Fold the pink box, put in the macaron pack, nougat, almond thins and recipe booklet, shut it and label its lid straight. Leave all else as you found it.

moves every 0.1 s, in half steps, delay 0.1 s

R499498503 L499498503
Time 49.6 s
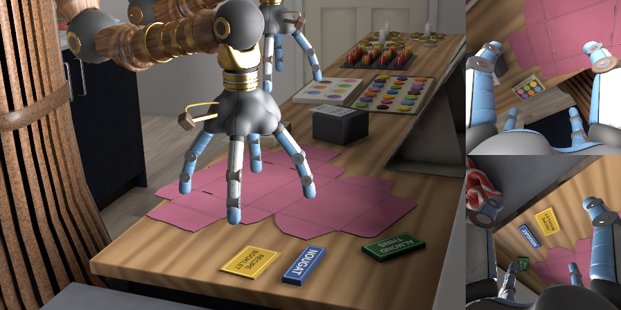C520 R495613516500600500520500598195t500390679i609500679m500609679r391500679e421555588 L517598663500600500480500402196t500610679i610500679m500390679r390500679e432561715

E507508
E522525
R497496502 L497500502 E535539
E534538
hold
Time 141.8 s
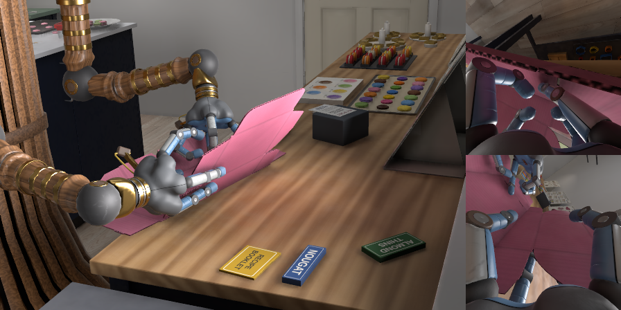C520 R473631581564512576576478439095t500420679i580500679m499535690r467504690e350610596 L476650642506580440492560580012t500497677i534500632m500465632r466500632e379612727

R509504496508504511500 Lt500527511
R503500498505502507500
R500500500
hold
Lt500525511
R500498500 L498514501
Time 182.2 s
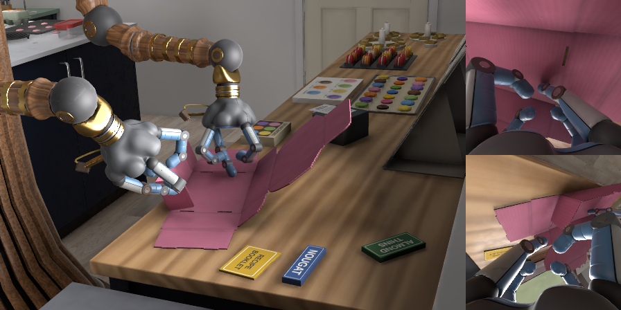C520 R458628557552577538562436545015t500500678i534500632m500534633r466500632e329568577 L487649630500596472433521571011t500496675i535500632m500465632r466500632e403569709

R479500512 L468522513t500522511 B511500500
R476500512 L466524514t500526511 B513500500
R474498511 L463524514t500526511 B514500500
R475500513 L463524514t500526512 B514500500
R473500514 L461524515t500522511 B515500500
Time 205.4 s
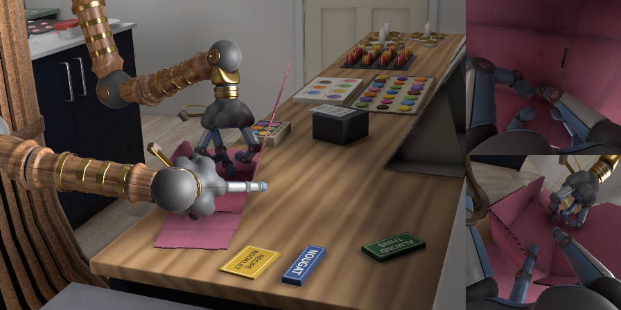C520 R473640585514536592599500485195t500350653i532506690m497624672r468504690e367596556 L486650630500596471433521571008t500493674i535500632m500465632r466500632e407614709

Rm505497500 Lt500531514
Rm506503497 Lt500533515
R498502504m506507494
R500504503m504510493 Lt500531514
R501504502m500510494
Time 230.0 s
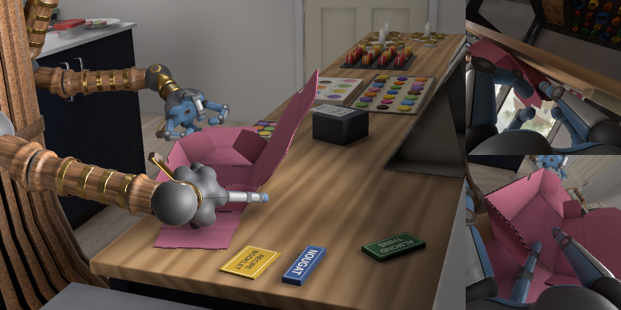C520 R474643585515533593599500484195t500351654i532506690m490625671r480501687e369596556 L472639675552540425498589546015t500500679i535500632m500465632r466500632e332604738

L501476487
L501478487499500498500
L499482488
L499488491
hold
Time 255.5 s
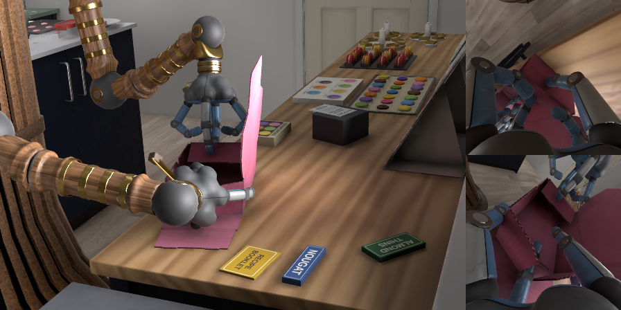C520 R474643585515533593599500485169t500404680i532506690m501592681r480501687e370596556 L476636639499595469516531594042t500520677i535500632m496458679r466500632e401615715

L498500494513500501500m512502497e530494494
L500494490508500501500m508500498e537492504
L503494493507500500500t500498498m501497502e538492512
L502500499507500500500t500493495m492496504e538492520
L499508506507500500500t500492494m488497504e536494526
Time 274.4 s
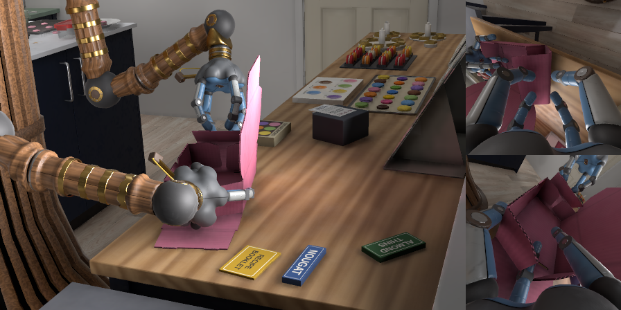C520 R474644584515533593599500484171t500401679i532506690m500592682r480501687e369595556 L481628653497582443441545568052t500536679i536500679m500464679r464500679e395617722

L494500475502500499500
L494500475503500498500
L495500472503500498500
L495504469504500499500
L495508469504498499500e519498509
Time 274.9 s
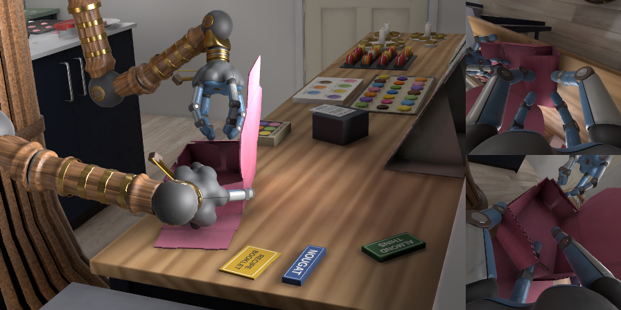C520 R474643584515533593599500484171t500401679i532506690m500592681r480501687e370595556 L480628646497584446441542569051t500535678i536500679m500464679r464500679e398616723

L496514466503498498500
L498518470505500497500t500505503
L498522470508500497500t500507504
L498524477508498497500t500506503i497500499m500503499r501502500
L499526481512498496500t500504502i492500497m500508497r504503499
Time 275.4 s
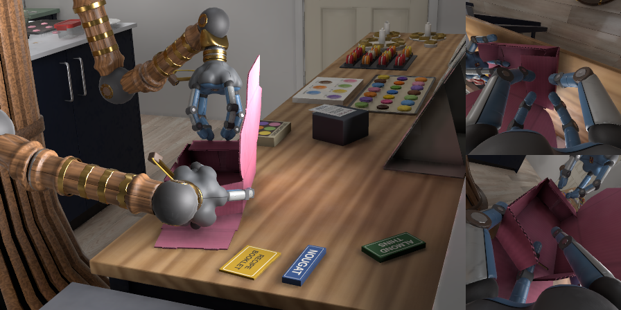C520 R474643584515533593599500485171t500401679i532506690m500592681r480502687e370595556 L479628640498589454441537572044t500528675i536500679m500464679r468497677e406615726

L499526484515500497500t500502502i490500496m500510496r506503498
L498526490515500497500t500504503
L497522492513500498500i496500499m500504499r501504501
L500518493512500499500t500510506i501500501m500499501r496504503
L499516496509498499500t500511507i504500502m500496502r494504504
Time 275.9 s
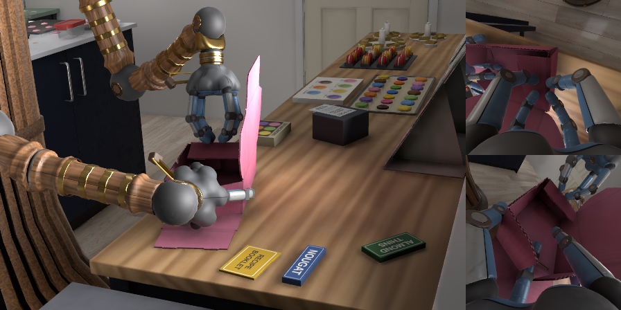C520 R474643584515533593599500485171t500401679i532506690m500592681r480501687e370595556 L479630637501595467441527576027t500521670i526500675m500474675r476496673e415613726

Lt500512507i505500502m500495502r492503504
L499516498502500499500t500513508i505500502m500495502r491503505
hold
Li503500501m500497501r491502505
Lt500514508r491502505
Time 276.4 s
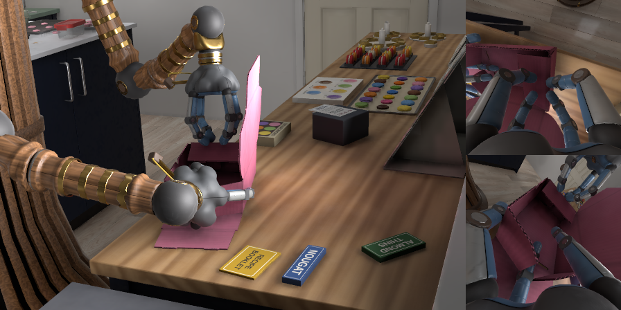C520 R474643584515533593599500485171t500401679i532506690m500592681r480501687e370595556 L479630637502596472441524577033t500521671i532500677m500468677r476498674e418612726

L499512498t500516508i504500501m500496501r488502505
L499508496t500520508i508500501m500492501r483502505
L497502495t500523507i511500501m500489501r481501504
L495496496t500523507r483500504
L495492496t500523506
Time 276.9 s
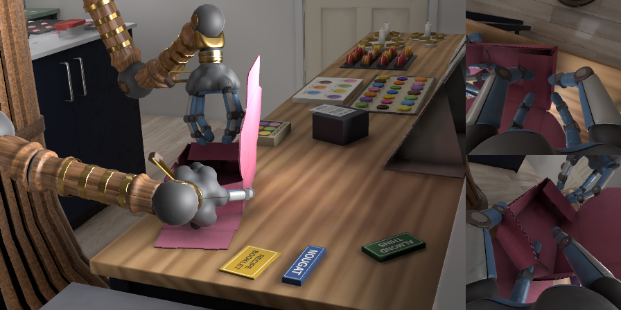C520 R474643584515533593599500484171t500401679i532506690m500592682r480501687e370595556 L479629636502596472441523577054t500533675i541500679m500459679r460500678e419611726

L498490497t500517505r497500501
L496492498t500512503
L497496500
L500500503t500502501
L499502506t500495498i495500498m500505498r506500498
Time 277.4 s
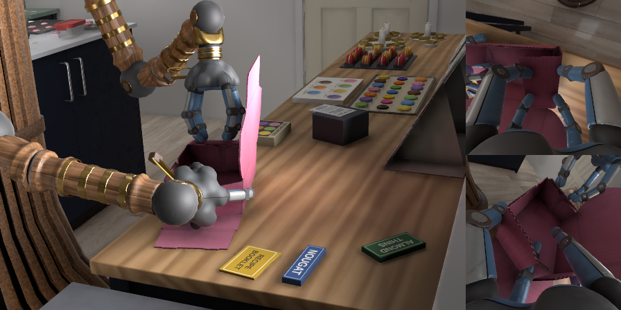C520 R474643584515533593599500484171t500401679i532506690m500592682r480501687e369596556 L479626636502596472441524577077t500552680i544500679m500456679r455500679e421611725

L499506508t500488496i488500496m500512496r513500495
L499510508t500483495i482500494m500518494r519500493
L499510506502500499500t500487496i486500495
L500510500504500499500t500502502i511500503m500489503r489500504
L500512497504500499500t500508503i516500505
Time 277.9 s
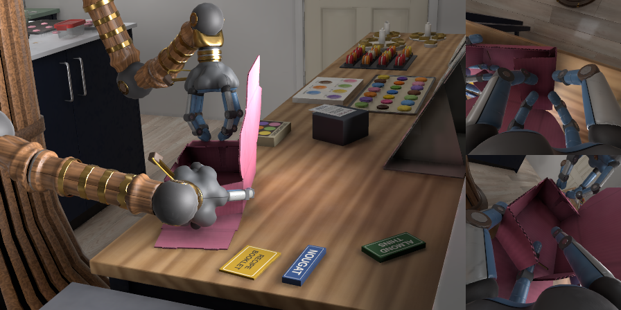C520 R474643584515533593599500484171t500401679i532506690m500592682r480501687e369596556 L478628637502596473441523578046t500537676i528500673m500472674r472500673e418611726

L502518499504500499500t500510505r485500505
L502524499504500499500t500511505r488500504
L500528497503500498500t500512506r491500503
L500530493500500497500t500514506r496500501
L500532490t500516506r500500499
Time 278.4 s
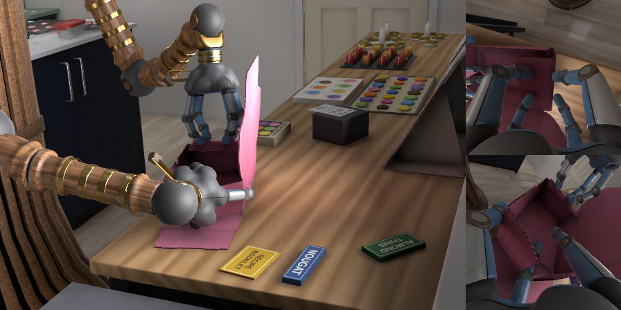C520 R474643584515533593599500485171t500401679i532506690m500592682r480502687e370595556 L478629638502598479441518579062t500537675i544500678m500455678r454500680e422610725

L501532492498498497500t500518507r502500499
Lt500520508i502500501
Lt500521508
Lt500522508
Lt500523508
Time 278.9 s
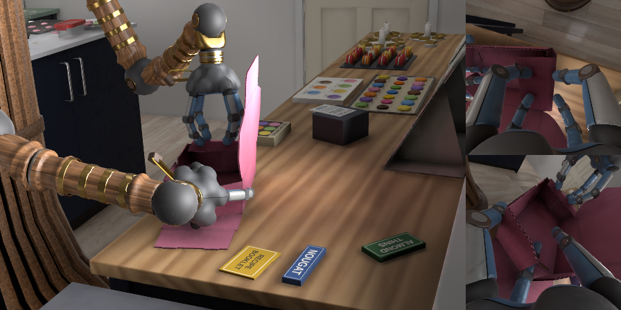C520 R474643584515533593599500485171t500401679i532506690m500592682r480502687e370595556 L479629638501598482441515579064t500539676i545500679m500455678r455500679e425609725

Lt500523508
Lt500524508
Lt500524507
hold
Li500501500
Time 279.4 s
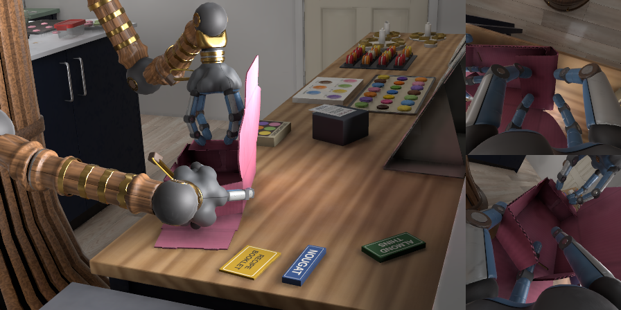C520 R474643584515533593599500485171t500401679i532506690m500592682r480501687e370595556 L480629638501598482441515579068t500543678i545500679m500455678r455501679e426609725

hold
Lr501498500
L490528490489498495500i499500500
L490520490r501497500
L490510490487498495500t500520507
L490496492485498496500t500519506
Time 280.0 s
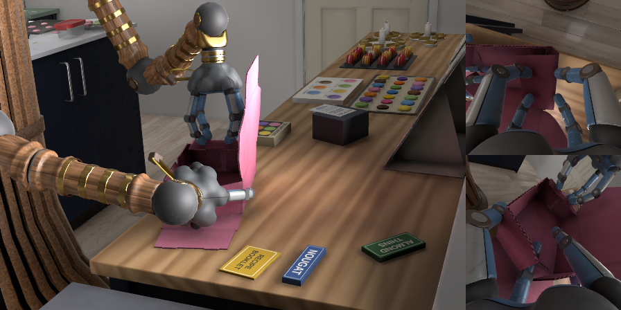C520 R474643584515533593599500484171t500401679i532506690m500591682r480501687e370595556 L480628638501598482441515580070t500545678i545501679m500455678r454502679e426609725

Rt500502501m500492501 L490490497486498498500r503496499
Rt500501501m500490501 L494484502486498498500t500505500r502498499
Rt500500501 L497480510484500499500t500496499r501500500
Rt500499500m500490501 L501486519483500500500t500492498r500502500
Rt500499500 L501492526481500501500t500489497
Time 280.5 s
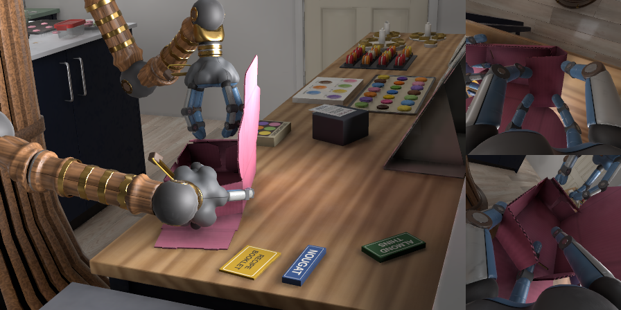C520 R474643584515533593599500485170t500401680i532506690m500591682r480501687e369596556 L479624637502596471442524577087t500561683i545501679m500455678r456498679e420611726

L502496535481500504500t500488496
L505498538481502504500t500490497
L506500540482502503500
L508504539482500503500
L506510537485500503500
